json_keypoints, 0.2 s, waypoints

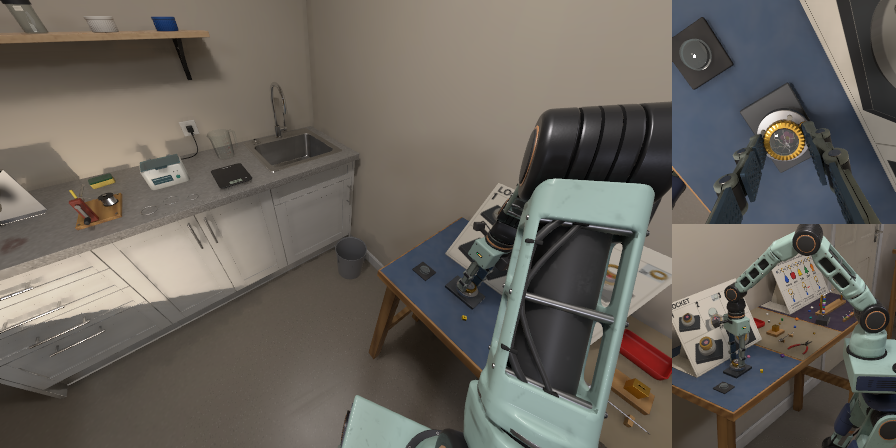R 518 -87 58, 0 0 -100, 65 -76 0, 44. Base. Camera -2 165 666, 69 27 -67, 36 -93 0
{"arm": {"points": [517.8, -86.0, 177.7, 496.7, -62.3, 57.6, 538.4, -110.9, 57.8]}, "base": [0.0, 0.0, 0.000]}

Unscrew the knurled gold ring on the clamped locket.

{"arm": {"points": [517.9, -87.0, 178.6, 492.3, -76.8, 58.5, 543.6, -98.4, 58.7]}}
